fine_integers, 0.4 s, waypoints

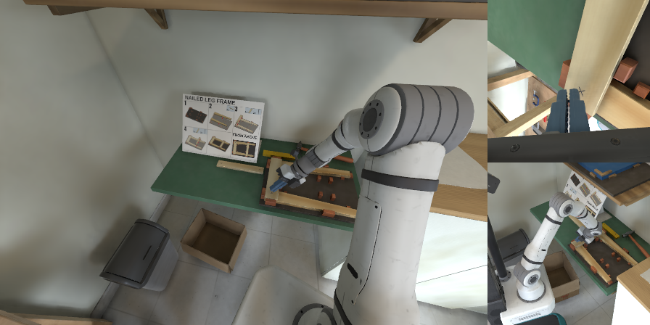R 426 286 893, -36 51 -78, 49 -61 -62, 2. Base. Head 29 47. Camera -8 187 1508, 60 33 -73, 49 -87 0
42562,28589,89343,-23522,-8082,2470,235,0,0,0,5067,8210

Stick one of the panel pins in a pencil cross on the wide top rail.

42553,28817,88532,-23602,-8106,2448,0,2,0,-1,5092,8209
